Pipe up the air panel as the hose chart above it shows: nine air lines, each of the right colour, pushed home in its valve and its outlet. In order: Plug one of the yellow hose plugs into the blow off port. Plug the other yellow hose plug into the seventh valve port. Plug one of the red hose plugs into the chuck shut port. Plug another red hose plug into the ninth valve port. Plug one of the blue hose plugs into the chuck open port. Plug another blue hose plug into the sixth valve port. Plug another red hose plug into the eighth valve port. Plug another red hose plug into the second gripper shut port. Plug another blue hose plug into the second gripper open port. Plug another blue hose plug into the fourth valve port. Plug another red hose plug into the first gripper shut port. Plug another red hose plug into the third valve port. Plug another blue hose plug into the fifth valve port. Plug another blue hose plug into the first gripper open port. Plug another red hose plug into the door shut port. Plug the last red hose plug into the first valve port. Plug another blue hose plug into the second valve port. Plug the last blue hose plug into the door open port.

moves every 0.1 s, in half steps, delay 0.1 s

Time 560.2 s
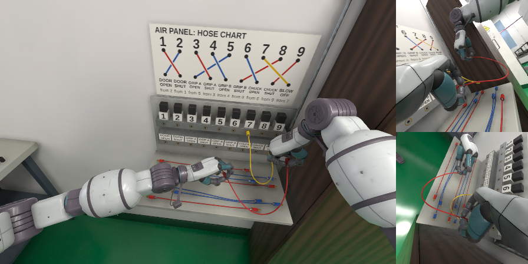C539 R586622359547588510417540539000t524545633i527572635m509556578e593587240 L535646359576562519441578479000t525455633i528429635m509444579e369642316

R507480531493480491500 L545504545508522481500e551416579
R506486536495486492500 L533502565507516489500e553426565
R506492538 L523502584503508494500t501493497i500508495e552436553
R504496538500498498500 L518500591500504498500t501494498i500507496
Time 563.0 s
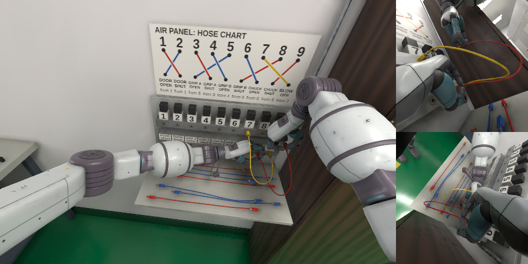C539 R588617373551585513415548522000t525545633i527572635m509556578e584579256 L577652391587549505451587493000t525456634i527429635m509444578e424615338

L497498510500498500500
L499498508
hold
hold
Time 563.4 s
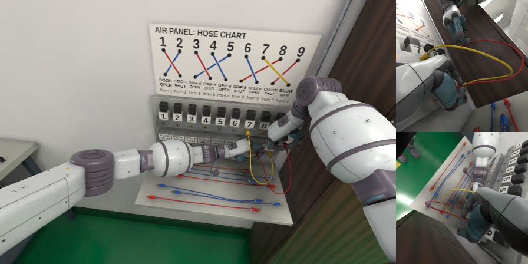C539 R588617373551585513415548522000t525545633i527572635m509556578e584579256 L577652393587549506451587493000t525456634i527429635m509444578e424614338

L498500500
L494500501
L492500501
L494498503
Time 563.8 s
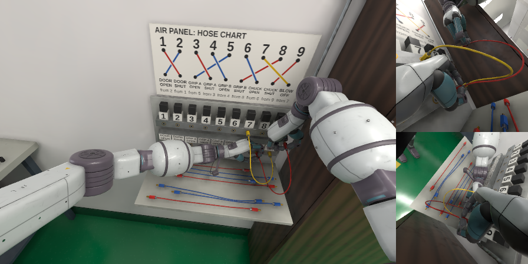C539 R589617373551585513415548522000t525545633i527572635m509556578e584579256 L576652393587549506451587493000t525456634i527429635m509444578e424614338

L498500502
L502502502
L506502501
L508502501
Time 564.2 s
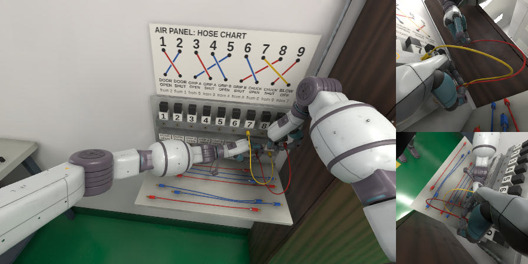C539 R588617373551585513415548522000t525545633i527572635m509556578e584579256 L576652393587549506451587493000t525456634i527429636m509444578e423614338

L510502499
Ri500495497 L508502499
L502500500
L496498502
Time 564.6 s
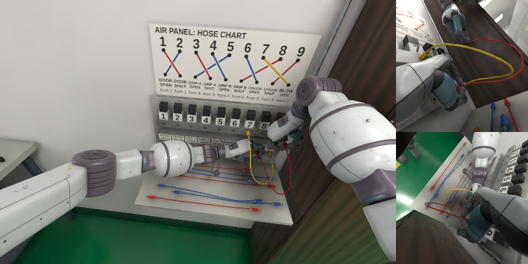C539 R588617373551585513415548522000t525545633i527572635m509556578e584579256 L578652393587549506451587493000t525456634i527429635m509444578e425614337

L494498503
L494498503
L494500503
hold
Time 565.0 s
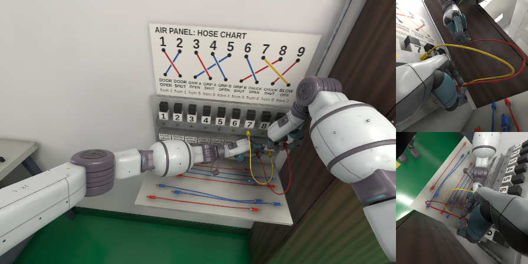C539 R588617373551585513415548522000t525545633i527572635m509556578e584579256 L577652393587549506451587493000t525456634i527429635m509444578e425614338

Lt500496498
hold
Lt500494497i501506496m500500501
Lt501490495i502510494
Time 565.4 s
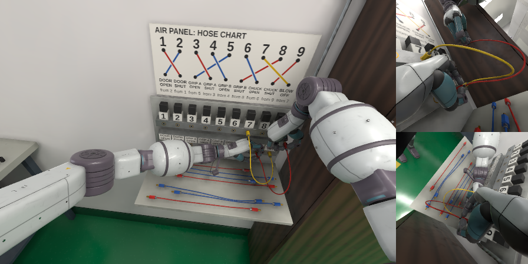C539 R588617373551585513415548522000t525545633i527572635m509556578e584579256 L576652393587549506451587493000t525456634i527429636m509444579e424614338

Lt501488494i502511493
Li502512493
hold
Lm500500499
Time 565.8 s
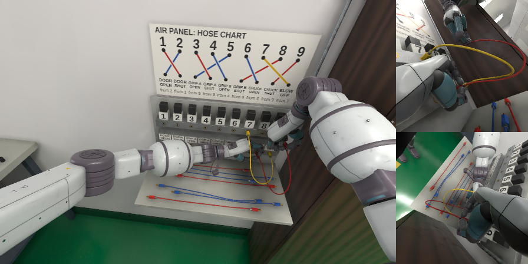C539 R588617373551585513415548522000t525545633i527572635m509556578e584579256 L576652393587549506451587493000t525456634i527429635m509444579e424614338

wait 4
L498500502
hold
hold
L498500504502498500500t502485493i503514492
L497500508502496500500t502484492i504516491
L495500509504492500500t502483491
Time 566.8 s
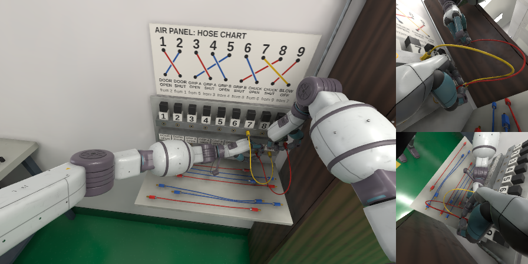C539 R589617373551585513415548522000t525545633i527572635m509556578e584579256 L576652393587549507451587494000t526456634i527429635m509444578e424614338

L491500511506490499500
L489500511508488499500t501483491i504517490
L489498513508486499500
hold
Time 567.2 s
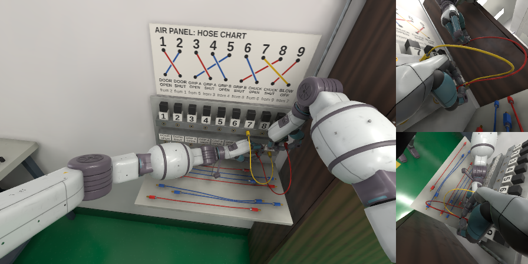C539 R589617373551585513415547522000t525545633i527572635m509556578e584579256 L576652394586549515452587494000t526455634i527429636m509444578e422618336

L489498513
hold
hold
hold
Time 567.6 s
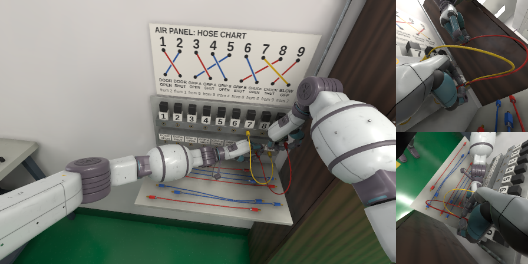C539 R589617373551585513415548522000t525545633i527572635m509556578e584579256 L576651394586548518452587494000t527455634i527429636m509444578e420620335

hold
hold
L491500513500496500500
L492500515502494500500
L490500515506490499500
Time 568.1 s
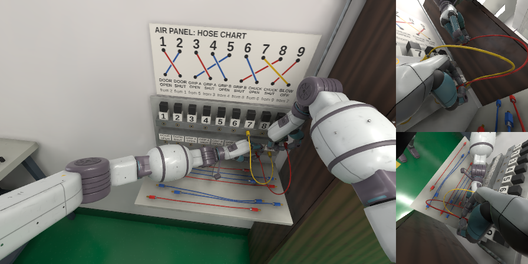C539 R589617373551585513415548522000t525545633i527572635m509556578e584579256 L576651395586548518452587494000t527455634i527429636m509444578e420620335

L486498516508486497500
L486498516508482497500
L484498518508482499500
L486498518506488499500
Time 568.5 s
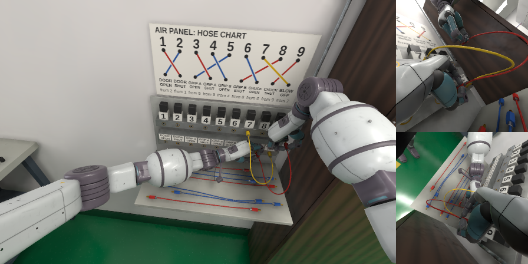C539 R589617373551585513415547522000t525545633i527572635m509556578e584579256 L576651395584546527453588494000t527455634i527429637m509444578e419627332

hold
L488500515
hold
hold
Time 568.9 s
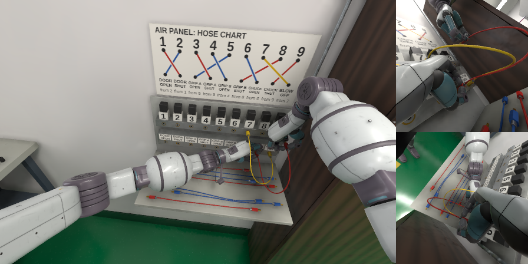C539 R589617373551585513415547522000t525545633i527572635m509556578e584579256 L575651396583546532454588495000t527456634i527428637m509444578e418630329

hold
Lt500484491i504517489
L489502509t500492496i502508495
L491502507t500501500i500501500
L492500505i500499500
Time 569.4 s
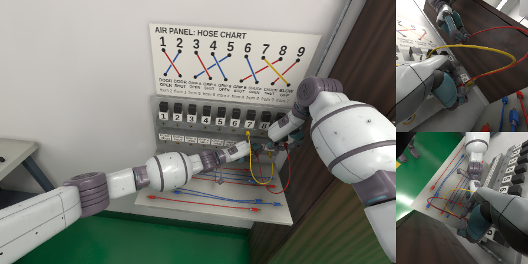C539 R589617373551585513415547522000t525545633i527572635m509556578e584579256 L575651396583545532454588495000t527455634i527428637m509444578e418630329

L496500502498500500500
L499500494494508501500t500501500i500499499
L501498488490516499500t500502500i500499499
L500498484488520499500t500505500i499496499
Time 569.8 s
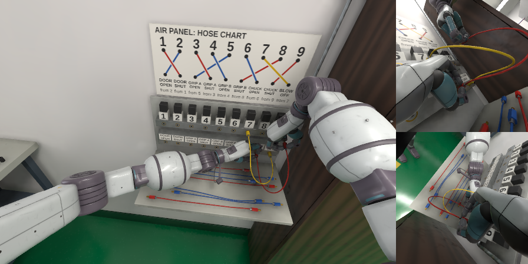C539 R588617373551585513415548522000t525545633i527572635m509556578e584579257 L574651396584546529453588494002t527457634i527426637m509444578e417629330

L502500482488520501500
L502500480488520501500t500502500m500501503e507446531
L500498482488520501500t498499499i500500499m500501507e509450527
L499498490492514503500i500502499m500500507
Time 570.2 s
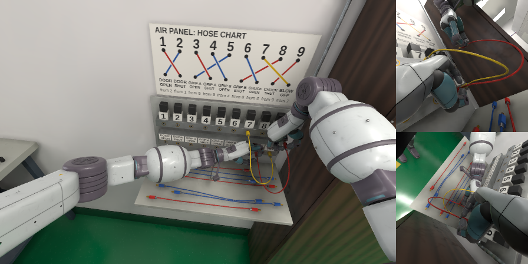C539 R588617373551585513415548522000t525545633i527572635m509556578e584579256 L575651391587548513453588493007t527461634i526422636m509445580e418620336

Lm500500508
Lt499499500m500500507
Lm500501506
hold
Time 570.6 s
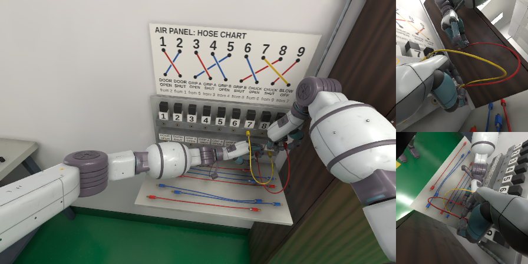C539 R588617373551585513415548522000t525545633i527572635m509556578e584579256 L575652390587549508451587493005t525460633i526424636m509445590e419616338

Lm500500502
hold
L502498500
hold
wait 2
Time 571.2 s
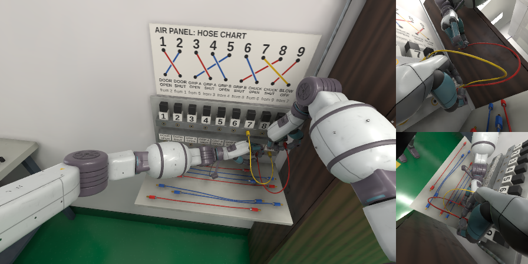C539 R588617373551585513415548522000t525545633i527572635m509556578e584579256 L575651390587549508451587493004t525459634i526424636m509446592e419616338

Lt499498500i500502500
Rt499503499i501495497 Lt500495500i501505500
Li501505500
L502500500t500496500i501505500
L502500500500498498500t500496500i501505500
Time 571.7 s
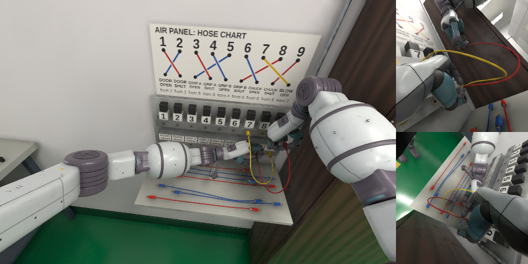C539 R588617373551585513415548522000t524545633i527572635m509556578e584579256 L575651390587549508451587493000t524455634i527429636m509446592e419616338

L502500502i501505500
L501500506t500496500i500505500
L501498512t500496499i500505499
L498500520t499495500i500505499
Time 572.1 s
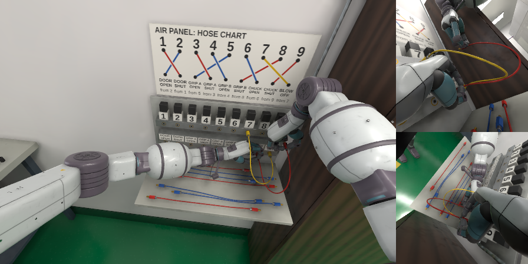C539 R588617373551585513415548522000t524545633i527572635m509556578e584579256 L575651390587549509452587493000t526452634i528434636m509446592e419616338

L497502528t498498499
L496502537t499496498i501503498
L495502543t498495497i501504497m500500497
L493504543500498502500t498494497m500500496
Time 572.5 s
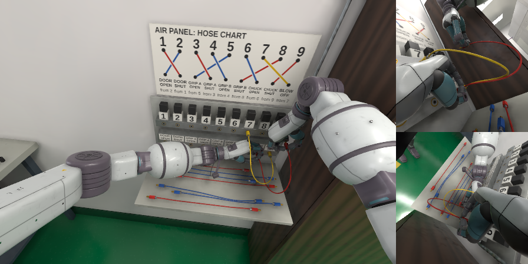C539 R589616372551585514415548523000t524545633i527572635m509556578e584579256 L576651391587548508452588494000t527453634i528436635m509446592e422615338

hold
Lm500500497
hold
hold
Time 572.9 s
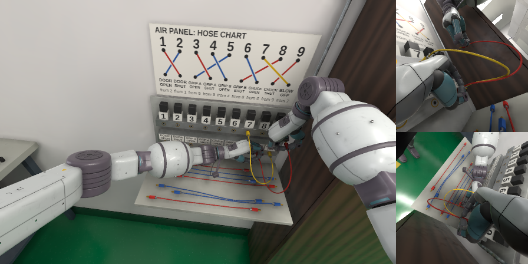C539 R589616372551585514415548523000t524545633i527572635m509556578e584579256 L576650391587548508452587494000t527454634i528436635m509445588e422615338

L486508542
L484508540
hold
hold
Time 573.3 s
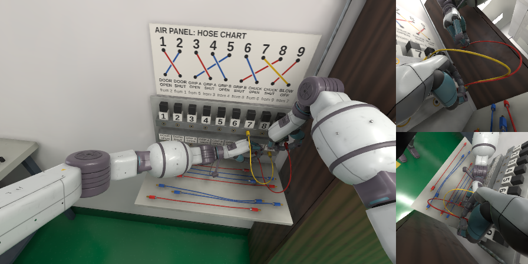C539 R589616372551585514415547523000t524545633i527572635m509556578e584579256 L575650392587549509452587494000t527453634i528436635m509445587e421615338

Lm500500499
Lt498493497i501505498m500500498
Lm500500498
L493506527t498496498i500501499m500500501
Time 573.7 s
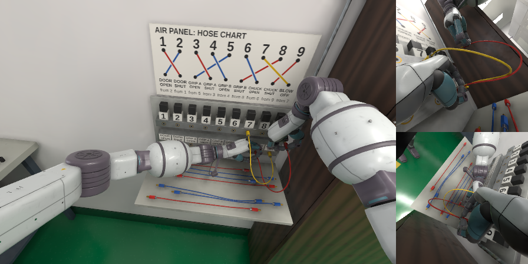C539 R588617372551585514415548522000t524545633i527572635m509556578e584579256 L575651392587549508452587494000t527453634i529436635m509445586e421615338

L492506523t497501499i498494500m500500505
L494504519500498500500t497505499i498490500m500500507
L496500515t497506500i498490501
L495496511t497507501i498489502
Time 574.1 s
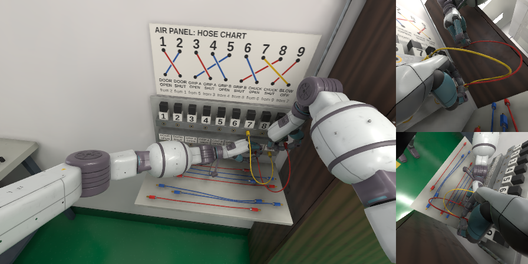C539 R589617373551585513415548522000t524545633i527572635m509556578e584579256 L575651392587548509452587494000t527454632i528431634m509446591e421615338

R497502506 L496494502t495505501i499495501
R491500513 L497494492i500499500
R486498524 L496490486t499500500i500502500
R484498538498500500500 L485488488t500499500
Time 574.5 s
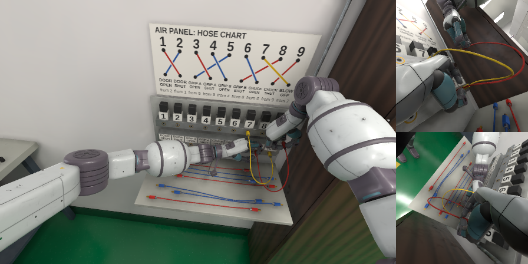C539 R587617375551585513415548522000t524545633i527572635m509556578e583579258 L574650392587549509452587493005t523460634i526424636m509445592e419615339

R485506548 L469484493t501498500
R496516551496502500500 L449486494
R509528545494504499500t501504499i501494497 L431486492
R520530538492504499500t501505498i501493496 L418492487
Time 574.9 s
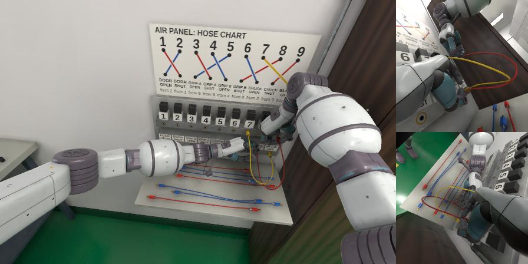C539 R586619384550586510415547522000t524545633i527572635m509556578e575576267 L566647390587549510452587493003t524458633i526425636m509445592e411615340

R522530532494504499500t501506498 L413492479
R521522522496504498500t501507497i502492495 L419496463
R514516515t501508497i502491495 L432496445
R509506507t501508496 L447498421
